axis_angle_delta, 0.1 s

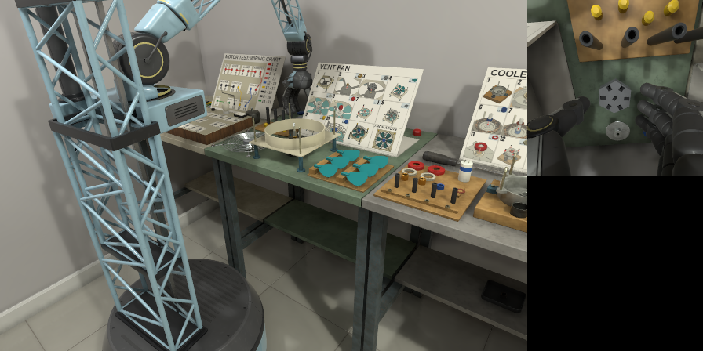R 761 -74 857, -1 0 -100, 20 98 0, 79, tips 0 -54 176, 30 49 178, 0 48 178, -30 48 178. Camera -541 -923 1322, 68 58 -45, 61 -79 -8

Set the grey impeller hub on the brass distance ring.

gripper: 7.2; thumb: 0.0 0.2 0.0; index: 0.0 -0.1 0.0; middle: 0.0 -0.1 0.0; ring: 0.0 -0.1 0.0
